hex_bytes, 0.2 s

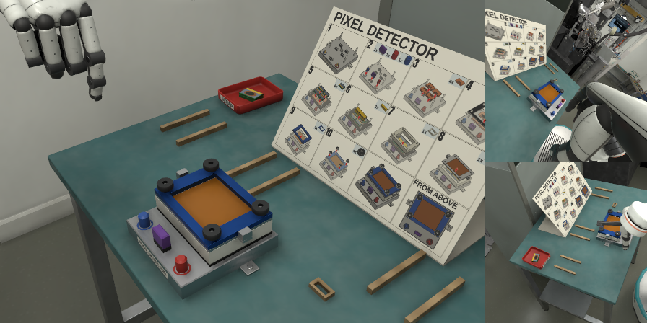R -268 362 723, 1 100 -1, 74 -1 -67, 57, tips 22 12 177, 21 120 178, 9 62 106, -14 57 94, -30 55 85. Base. Camera 611, -1 59 81, 100 2 0

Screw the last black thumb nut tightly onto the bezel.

7DF79F7C38007F17837AA7FF76B8007FF891800800800800800800800800800800800800800
